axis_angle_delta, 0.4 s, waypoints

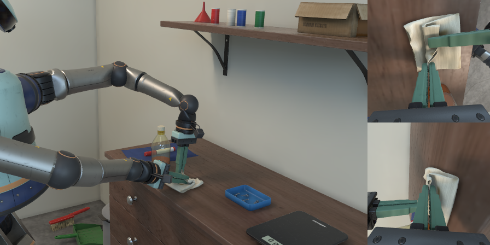R 504 323 22, 57 73 -38, -23 -30 -93, 2. L 479 370 31, -8 -9 -99, -65 -75 12, 3. Camera 727 -935 581, -17 95 -28, 98 19 3

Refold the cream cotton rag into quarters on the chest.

right position: 0.2 0.1 0.4; rotation: -0.59 0.35 -0.72 0.1; gripper: 2.6
left position: 0.0 0.0 0.1; rotation: 0.27 -0.93 -0.23 0.1; gripper: 0.0
